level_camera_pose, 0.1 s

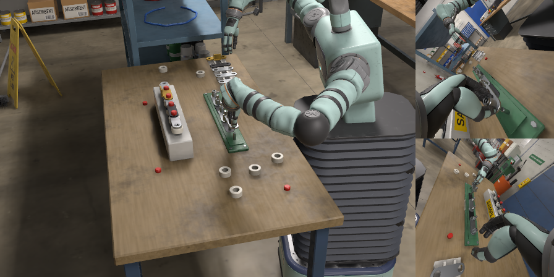R 61 758 1858, 0 100 0, -47 0 -88, 31, tips 13 18 104, 20 61 105, 5 61 105. L 48 853 1457, -3 100 9, 11 10 -99, 10, tips 13 -24 104, 21 -47 106, 5 -45 105. Base. Camera 936, -2 53 85, 100 4 0
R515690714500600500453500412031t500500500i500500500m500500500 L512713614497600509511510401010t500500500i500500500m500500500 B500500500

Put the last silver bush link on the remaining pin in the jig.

Ri501500500 L512714614497600509510509401000t502484495i497511496m499507496
